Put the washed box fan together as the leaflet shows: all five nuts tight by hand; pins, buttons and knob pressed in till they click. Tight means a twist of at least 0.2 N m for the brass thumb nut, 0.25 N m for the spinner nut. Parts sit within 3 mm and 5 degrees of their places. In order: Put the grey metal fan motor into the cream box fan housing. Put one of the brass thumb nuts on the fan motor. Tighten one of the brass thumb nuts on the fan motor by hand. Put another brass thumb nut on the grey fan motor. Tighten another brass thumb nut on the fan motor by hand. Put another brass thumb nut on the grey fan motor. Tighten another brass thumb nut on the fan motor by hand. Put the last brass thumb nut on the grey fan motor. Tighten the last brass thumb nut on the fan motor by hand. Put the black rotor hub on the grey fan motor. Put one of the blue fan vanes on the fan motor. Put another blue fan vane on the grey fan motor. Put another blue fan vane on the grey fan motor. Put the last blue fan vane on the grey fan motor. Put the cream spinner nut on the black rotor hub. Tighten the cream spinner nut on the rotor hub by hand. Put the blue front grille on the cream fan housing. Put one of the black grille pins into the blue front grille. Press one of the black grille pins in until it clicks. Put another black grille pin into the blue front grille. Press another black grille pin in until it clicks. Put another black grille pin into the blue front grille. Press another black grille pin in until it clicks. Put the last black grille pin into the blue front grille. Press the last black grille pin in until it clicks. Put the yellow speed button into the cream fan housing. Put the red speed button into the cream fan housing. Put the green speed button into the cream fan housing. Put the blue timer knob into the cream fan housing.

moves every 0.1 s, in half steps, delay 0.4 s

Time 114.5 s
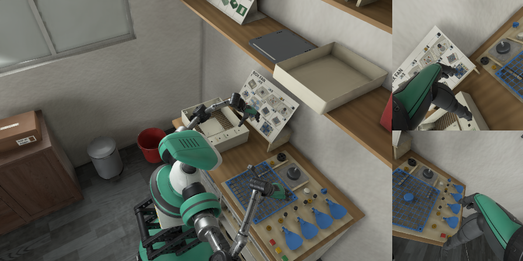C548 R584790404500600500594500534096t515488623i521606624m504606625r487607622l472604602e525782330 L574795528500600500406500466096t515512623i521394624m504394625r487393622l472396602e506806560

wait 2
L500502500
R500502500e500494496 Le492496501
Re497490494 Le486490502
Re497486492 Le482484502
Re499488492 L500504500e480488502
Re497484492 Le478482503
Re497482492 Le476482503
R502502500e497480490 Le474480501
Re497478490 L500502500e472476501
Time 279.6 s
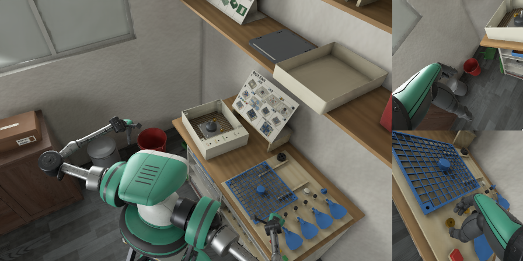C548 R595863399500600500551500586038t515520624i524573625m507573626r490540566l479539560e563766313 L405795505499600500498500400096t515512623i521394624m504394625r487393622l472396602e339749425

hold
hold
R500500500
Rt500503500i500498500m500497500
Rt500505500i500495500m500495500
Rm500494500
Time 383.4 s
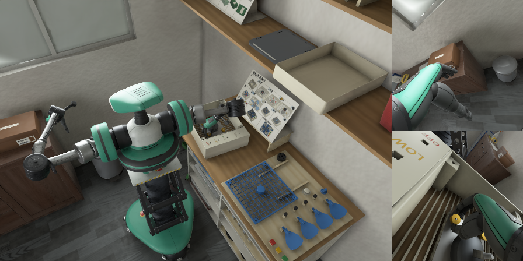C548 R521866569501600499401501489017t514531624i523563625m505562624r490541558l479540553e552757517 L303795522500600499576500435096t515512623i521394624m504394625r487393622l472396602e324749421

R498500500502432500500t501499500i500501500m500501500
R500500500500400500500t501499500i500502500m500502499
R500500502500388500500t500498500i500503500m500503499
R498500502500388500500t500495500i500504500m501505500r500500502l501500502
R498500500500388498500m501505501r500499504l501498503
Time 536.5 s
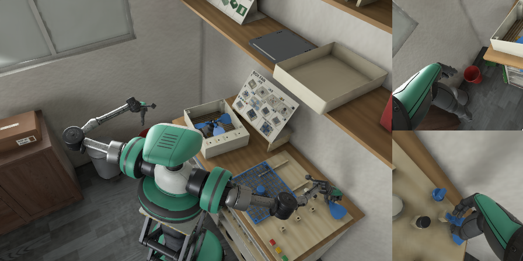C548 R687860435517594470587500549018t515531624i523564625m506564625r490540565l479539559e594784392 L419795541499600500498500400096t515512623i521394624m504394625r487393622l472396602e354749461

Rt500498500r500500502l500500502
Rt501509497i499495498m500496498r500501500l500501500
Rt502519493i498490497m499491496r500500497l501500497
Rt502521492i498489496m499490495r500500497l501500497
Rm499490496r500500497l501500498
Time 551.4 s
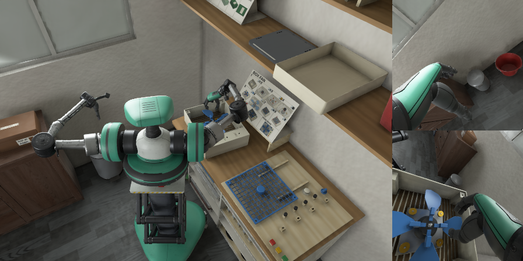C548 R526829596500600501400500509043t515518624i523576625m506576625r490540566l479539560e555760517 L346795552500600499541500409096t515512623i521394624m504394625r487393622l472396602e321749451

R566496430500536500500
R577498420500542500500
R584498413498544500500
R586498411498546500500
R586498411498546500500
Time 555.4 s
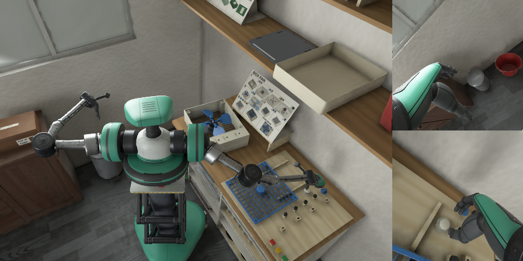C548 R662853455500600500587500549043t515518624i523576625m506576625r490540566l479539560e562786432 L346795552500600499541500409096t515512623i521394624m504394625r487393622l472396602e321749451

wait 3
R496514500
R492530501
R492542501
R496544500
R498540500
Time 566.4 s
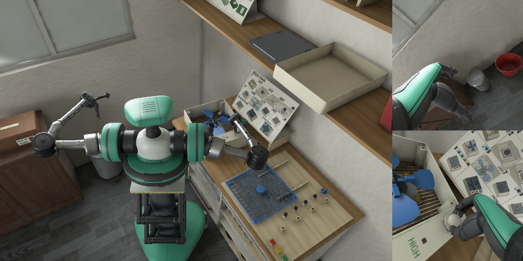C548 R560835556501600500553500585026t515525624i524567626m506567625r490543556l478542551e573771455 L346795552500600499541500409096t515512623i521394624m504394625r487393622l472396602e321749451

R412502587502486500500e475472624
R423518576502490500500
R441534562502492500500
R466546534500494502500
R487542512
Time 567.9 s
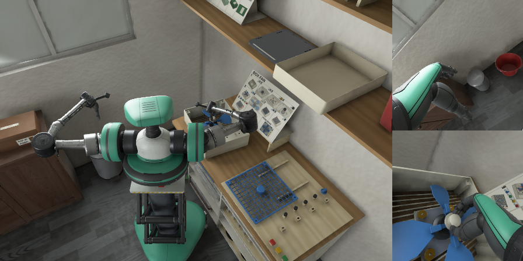C548 R528845587500600500539500592026t515525624i524567626m506567625r490543556l478542551e566764501 L346795552500600499541500409096t515512623i521394624m504394625r487393622l472396602e321749451

R500502500
R500506502
R500508502
R500506500t503516496m500495499
R498504498
R498504498
R500504500
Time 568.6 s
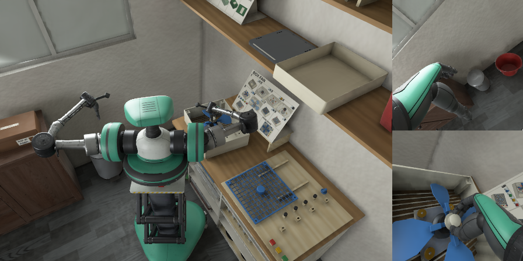C548 R528846587500600500539500592026t515525624i524567626m506567625r490543556l478542551e566765502 L346795552500600499541500409096t515512623i521394624m504394625r487393622l472396602e321749451

R500506500
R500506500
R500506500
hold
R498504500
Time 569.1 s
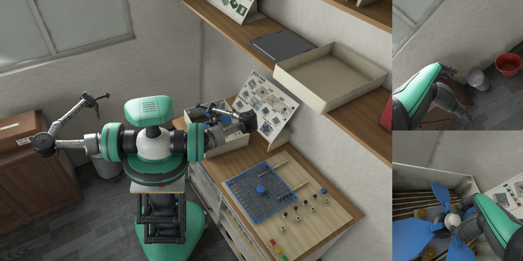C548 R528847587500600500539500592027t515525624i524567626m506567625r490543556l478542551e566765502 L346795552500600499541500409096t515512623i521394624m504394625r487393622l472396602e321749451

hold
R498502502
R500500502
hold
hold
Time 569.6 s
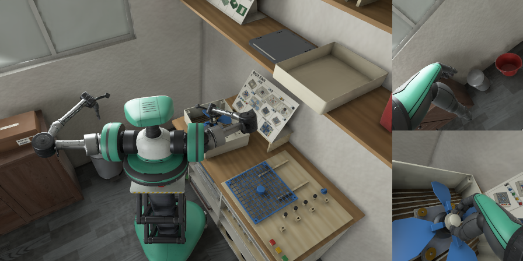C548 R528848587500600500539500592026t515525624i523566625m506567625r490543556l478542551e566765502 L346795552500600499541500409096t515512623i521394624m504394625r487393622l472396602e321749451

R498500500
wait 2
R498500502500546500500t501509498i499495499m500497499
R498502502500592500500t500501500i500500501m500499500
R498502502500612500500t501501500i500499500e445508581
R498502500498614500500i500499500m500499500
R498500500498612500500t501502500e434514572
R500502498498612500500
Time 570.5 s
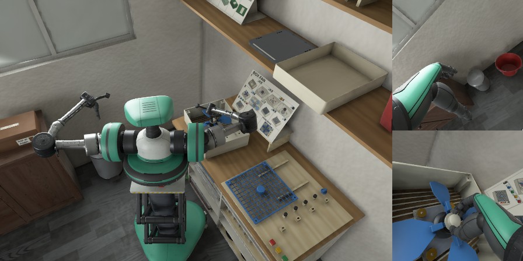C548 R528848587500600501566499575028t513524624i524566626m506567625r490543556l478542551e562767508 L346794552500600499541500409096t515512623i521394624m504394625r487393622l472396602e321749451

R500500496498612500500
R498500496498604500500t501499500i499502499m500500499e443524543
R496494497498564500500t501495500i499508499m500505499r500499502l500499501
R498486498t501494499i499508499m500506499r500500504l500498504
R500486500t500497499i500506499r500499503l500499503
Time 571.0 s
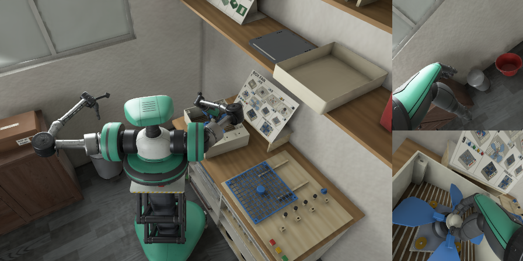C548 R528848588500600501598500481029t514524625i524567626m506569626r490543556l478542551e546771525 L346795552500600499541500409096t515512623i521394624m504394625r487393622l472396602e321749451

Ri501501500m500501500r500498506l501499505
Rt500501500l501499504
Ri500498501r500500503l501499504
Rr500500502
R504500500r500500502
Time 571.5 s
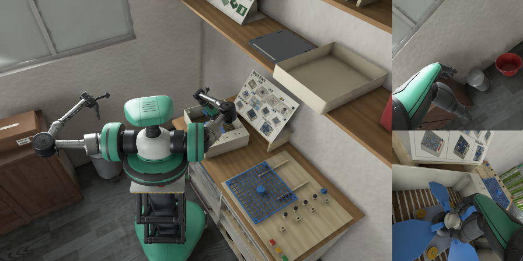C548 R528846587501600500589500455041t515519624i523576624m506575625r490542560l478540554e542772528 L346795552500600499541500409096t515512623i521394624m504394625r487393622l472396602e321749451

R506500497l500500501
R504500498500494500500
R500498500500480500500
R500498500500446500500
R500500500500414500500e546478464
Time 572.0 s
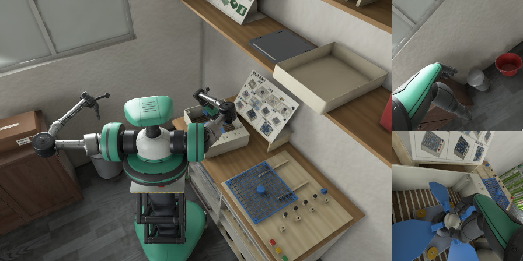C548 R528847588501600500589499455039t515520624i523574626m506574625r490540565l479539559e542772528 L346795552500600499541500409096t515512623i521394624m504394625r487393622l472396602e321749451

R500500498502398500500
R500498498502394500500
R500498498500394498500e559480436
R500498498500394498500
R500498500500394500500
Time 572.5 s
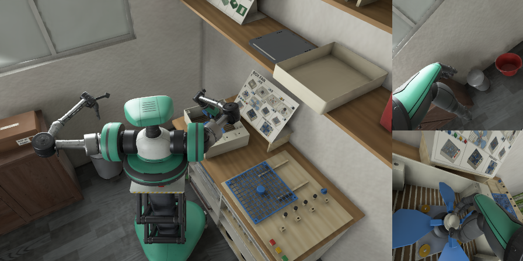C548 R529847587500600500599500510039t515520624i523574626m506574625r490540566l479539560e551769521 L346795552500600499541499409096t515512623i521394624m504394625r487393622l472396602e321749451

R500500498502400502500t500502500i500498500m500498500e545496424
R502504498502438502500t500503500
R502508500t501511499i500494499m500495499r500500498l500501498
R500512502t500503500i500495500m500496500r500500501l501500500
Rt500502500i500495500m500496500r500500501l500500501
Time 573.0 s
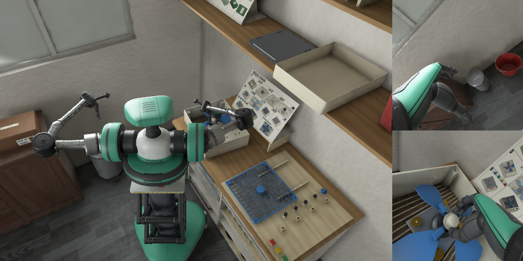C548 R528847587501600499555500583039t515520624i523574626m506574625r490540566l479539560e565766503 L346795552500600499541499409096t515512623i521394624m504394625r487393622l472396602e321749451

R500502502500502500500t500497501i500501500m500496501
R502502500500510500500m500499501
R500502500500548500500t501511498i499494499m500497499r500500499l500500499
R500500500500588500500t502521494i499488497m500492496r500500497l501500497e462504565
R498500502500608500500t502519495
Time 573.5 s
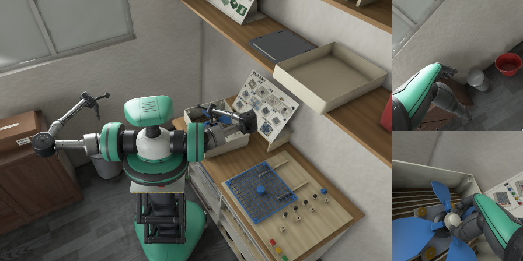C548 R528848587500600500539500592029t515524624i524568626m506569625r490540566l479539560e566766502 L346795552500600499541499409096t515512623i521394624m504394625r487393622l472396602e321749451

R498500502500612500500t504520494i499488497m500491497r500500497l501501497
R500500502500614500500t505524493i498488497m500490497r500500497e434516572
R500500502500614500500t506527491i498486496m500489496r500500497l500500498
R500500502498612500500t507530489i498485495m499488495r500500497l500500498
R500500502498604500500t506523493i498489497m499491496e441524545
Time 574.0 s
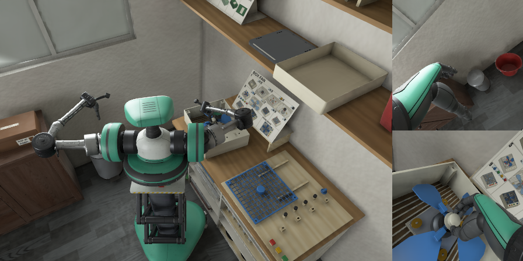C548 R528849587500600500591500541026t512526624i524567625m506566624r490540563l479539557e556768516 L346795552500600499541500409096t515512623i521394624m504394625r487393622l472396602e321749451

R502492502498564500500t502508498i499496499m500497499r500500501l500500501
R502486502t500499500i499501500m501501500
R502486502500496500500t500498500i500501500m501501500
R500490500502478500500t501498500i500502500m500502500
R500496500502444500500t500498500i500503500m500502500
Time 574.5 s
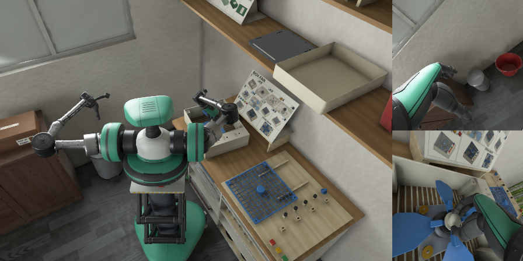C548 R528848587501600500590499457025t512526624i524567625m505566624r490540559l479540554e542773528 L346795552500600499541500409096t515512623i521394624m504394625r487393622l472396602e321749451

R500500500500412500500t501496500i500505500m500505500r500500502l500500502e544476466
R500500498500398498500t502497500
R500498498500394500500i500503500m500503500r500500502l501499502
R500500498500394500500r500500502l500500502
R500500498500394500500t501500500r500500502l500500502e558486429
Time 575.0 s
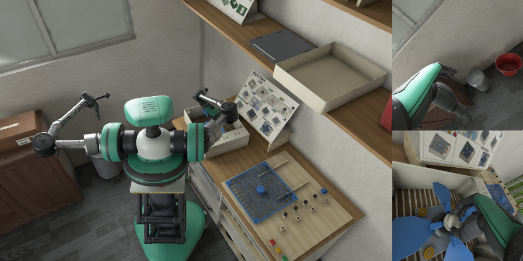C548 R529847587500600500600500491033t512522624i524571625m506570625r490540562l479540556e548770524 L346795552500600499541499409096t515512623i521394624m504394625r487393622l472396602e321749451

R500498498502394500500r500500502
R500498498502402500500t501502500i500498500m500499500
R502504500502438500500t501505500i499498500m500498500
R502510500t500501500i500498500
R500510502t500503500i500495500m500496500
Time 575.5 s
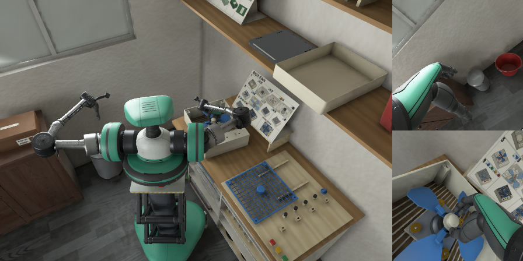C548 R528847587501600499562500578038t514520624i524574625m506573625r490540565l479539559e563766507 L346795552500600499541499409096t515512623i521394624m504394625r487393622l472396602e321749451

R500506502500504502500t500503500m500496500
Ri500495500m500496500
R500502500500510500500t500498500i499500500m500496500
R500502500500548500500t501506499i499497499m500498499e480496537
R500502500498588502500t502518496i499492498m500493498r500500498l500500498
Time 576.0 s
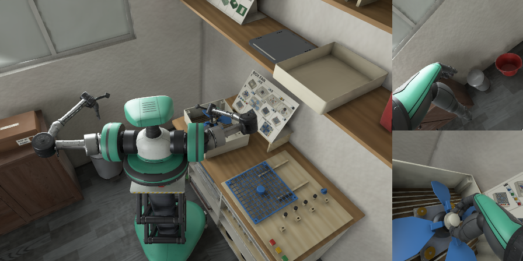C548 R528848587501600500539499592031t515524624i524569625m506570625r490540566l479539559e566767501 L346795552500600499541500409096t515512623i521394624m504394625r487393622l472396602e321749451

R500500502500608502500t503529491i499485496m500488495r500500497
R500500502500612500500t504530490i498485496m499487495l501500497e439512578
R500500500498612500500t505531489i498485495m499486494r500500497
R502502500498614500500m499486495r500500497l501501498
R502502502498614500500l500500498e434524556
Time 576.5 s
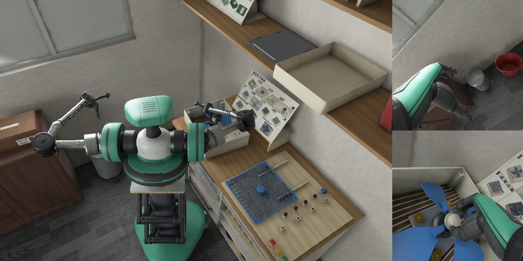C548 R528848587500600500581500559026t514525624i524566625m506567625r491540564l478539558e559768512 L346795552500600499541500409096t515512623i521394624m504394625r487393622l472396602e321749451

R500500502498604500500t505524493i498489497m500490497r500500498
R500494500498564498500t502508498i499497499m500497499r500500501l500500501
R502488500498520500500t501500500i500501500m500501500
R502486500500494500500t500499500i500501500
R500488500502480500500t500499500i500502500m500502499
